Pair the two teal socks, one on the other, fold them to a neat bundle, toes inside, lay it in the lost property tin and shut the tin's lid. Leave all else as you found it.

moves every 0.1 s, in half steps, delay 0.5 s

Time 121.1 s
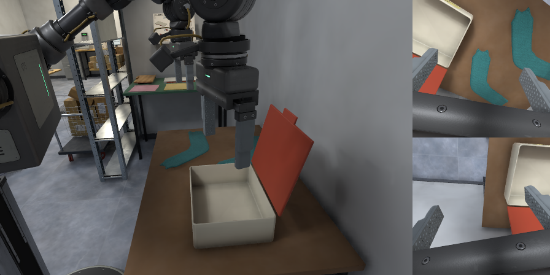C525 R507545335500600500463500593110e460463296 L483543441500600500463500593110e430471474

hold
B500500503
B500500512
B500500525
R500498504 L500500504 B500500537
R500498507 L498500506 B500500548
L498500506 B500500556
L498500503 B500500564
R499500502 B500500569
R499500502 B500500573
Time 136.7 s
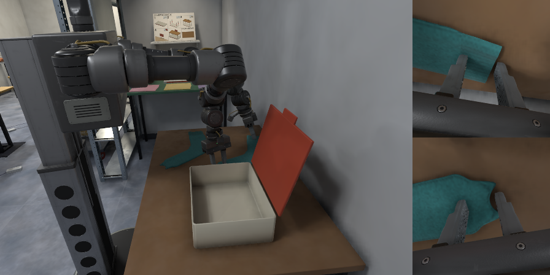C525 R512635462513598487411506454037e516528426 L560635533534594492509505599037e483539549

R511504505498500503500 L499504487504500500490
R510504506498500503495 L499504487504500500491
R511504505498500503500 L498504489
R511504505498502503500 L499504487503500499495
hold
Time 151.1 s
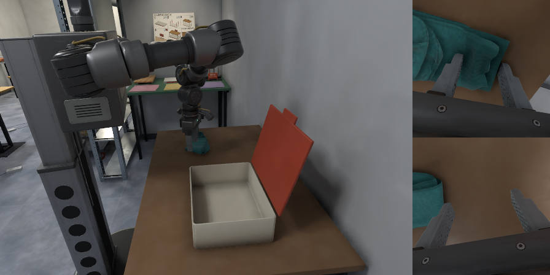C525 R484615475500600500480500402076e513512433 L484635547501600493481507598039e455532594

L502504485506500502494
L502504485506500502500
L500504488
hold
hold
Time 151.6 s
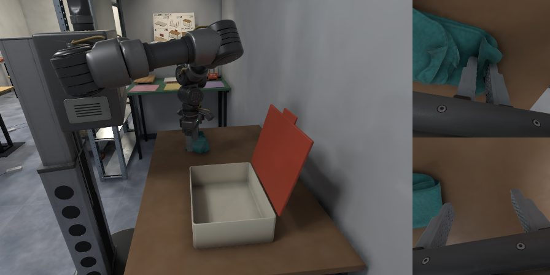C525 R484615474500600500480500402076e513512433 L485635544501600497481503598007e459531590

hold
hold
hold
hold
L501484491496500500500
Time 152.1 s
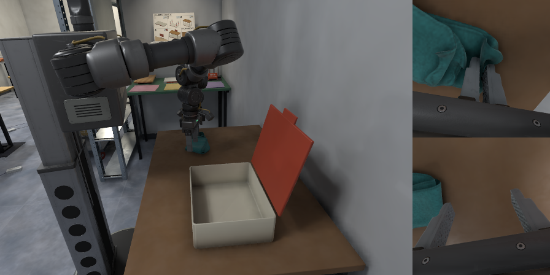C525 R484615474500600500480500402076e513512433 L485635541501600500481500598006e463531586

L502464478491500499500
L506446457482500498500
L510442440476500497500
L513446428470500495500
L513458423467500493500e487496513
L513478423464500494500
L512494425464500494500
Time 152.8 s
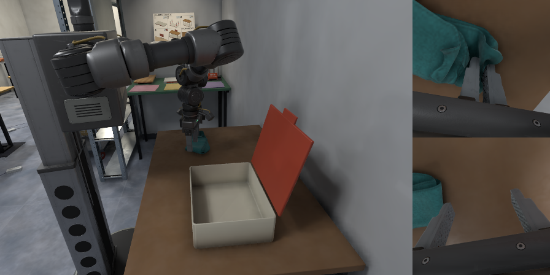C525 R484615475500600500480500402076e513512433 L486631538501600496481504598007e462528588

L512512432467500493500
L511522438470500495500
L508530450477500495500
R500500500500502500503 L506532461485500498500
R500500500502508501500 L505532470
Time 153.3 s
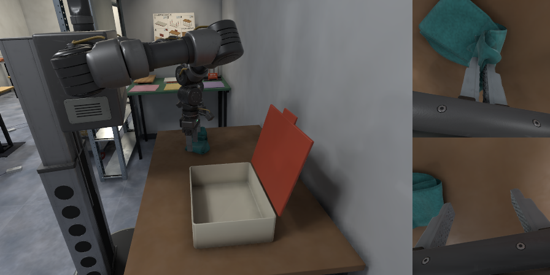C525 R484615474500600500480500402076e513512433 L488620522505596472482528594006e459527590

R500500500502516501507 L503530476498500499508
R501500503504526500500 L501518487
R501500503504534500505 L500502496500500500519
R500500504505538503500 L500494500
R501500506505540503505 L498492503500500500500e502490501
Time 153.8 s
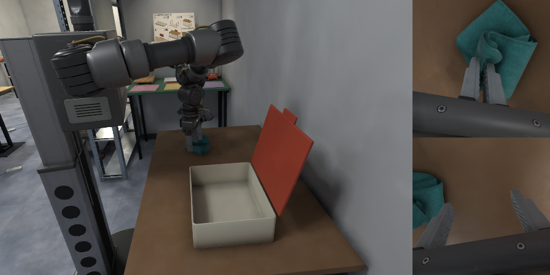C525 R484615475500600500479500402076e513513432 L491627507509587451484549585006e458541590

R501500506505540503500 L497478508e496480510
R500500504505540503504 L496462517e493468515
R500500504505538503500 L495444523
R500500507505538503505 L494432532502500501503
R502500508505538503500 L492434547504500500500
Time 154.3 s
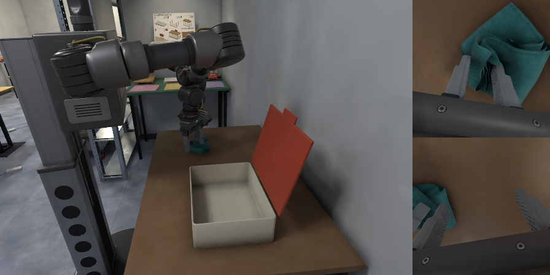C525 R484615475499600504454503411093e515515429 L491628504509587451484550585029e459542588

R502500511506538506504e502504494 L489442566509500501508
R504502517506540506500e502506494 L482458591512500503500
R506502528506538506500 L479470608517500504506e448448540
R508506558504536505500 L478480616520500506500
R516508591504534505503 L481478619520502506505
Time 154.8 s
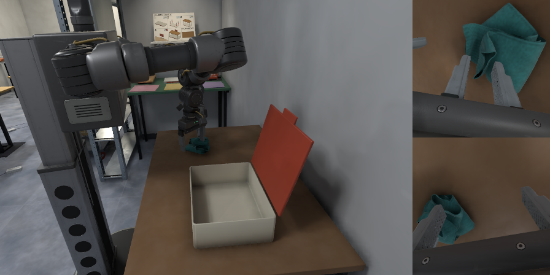C525 R484615477498600509426505433102e516518426 L490616510509587452484549585030e454531594

R517516608504532505500 L479486615520500506500
R520512610504528505500 L482484607517500504500
R516510591502524504500 L484488580515500502500
R513506570503518502500 L491492551
R505504537 L496496521506500502500
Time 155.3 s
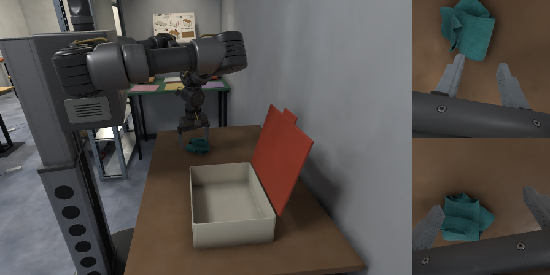C525 R486616483497599514409503458106e516519428 L487607532508592462483539590044e444521603

R502502511
L500500500
hold
R500500500500500500500
hold
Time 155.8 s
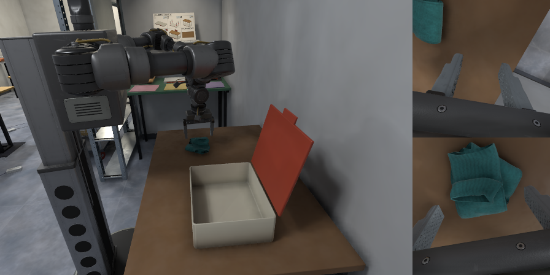C525 R490619509497599517402500481109e508526444 L482604555505596474482527595049e433516608

hold
R498514496500504500500
R494532494500510500500
R494550491500516500500
R492556490500518500500e496538502
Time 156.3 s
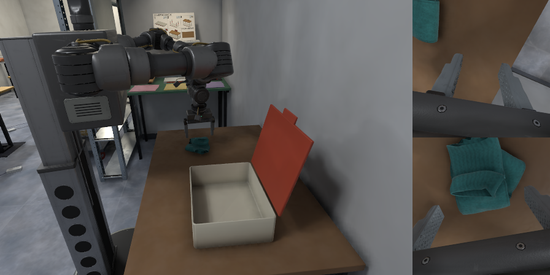C525 R490619509497598517402500481109e508526444 L482603555505597475482526595049e433516608

R494550491500514500500 Le501492498
R496540495500510500500
R498528499
R498524499500502500479
R500514500
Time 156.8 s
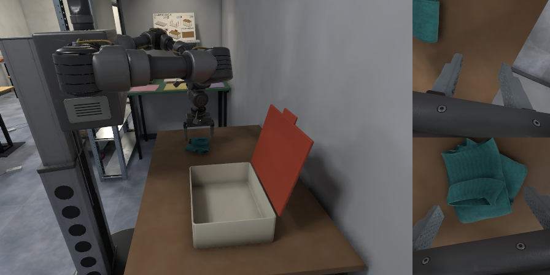C525 R489626508498599517401500489109e508533444 L482604555505597475482526595049e433516608

R499506502500500500460
R502504504501500498468
R502504504501500498490
R502504504501500498490
R502502504500500500490
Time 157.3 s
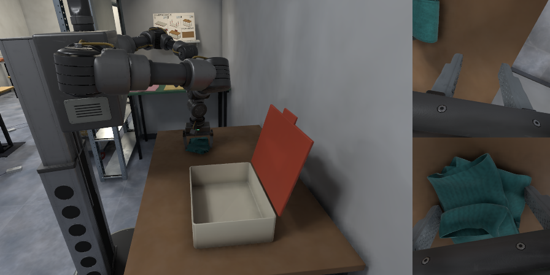C525 R488635507499599517400500495105e507538444 L482604555505597475482526595049e433515608

R501498503500500500490
R502496501499500497490
R501496498499500497490
R499496497500500500490
R499494497500500500490
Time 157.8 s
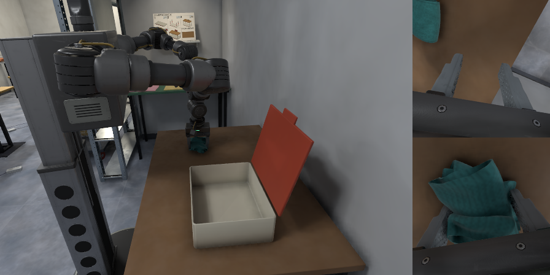C525 R488635508498598518400499495070e507538444 L482604555505597475482526595049e433515608

R501486498500500500490
R501468498500500500490
R500448500
R500422500
R500402496
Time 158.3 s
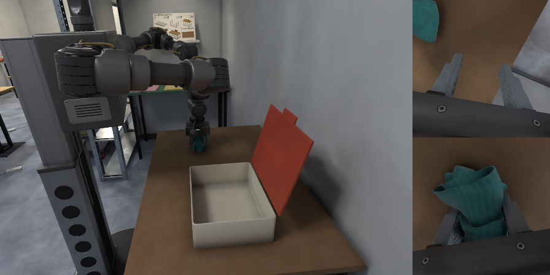C525 R488634508499598517400500495040e507537445 L482604555505597475482526595049e433515608

R505398477e516422475 Le500498500
R508406453497500501500
R515432424496500500500
R521456400496498500500
R523478386494498501500
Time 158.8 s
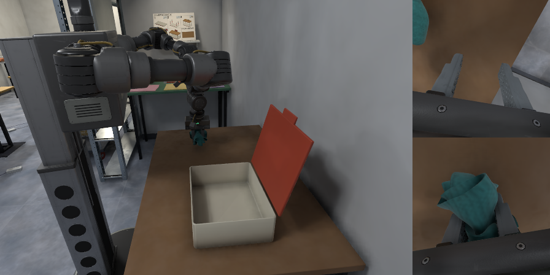C525 R488622508499598517400500495030e509527443 L482604555505597475482526595049e433515608

R523490382494498501500e527482406
R523496382493500500500e524480399
R522496379493500500500e518484398
R521498381493498500500e514488393
R523496382
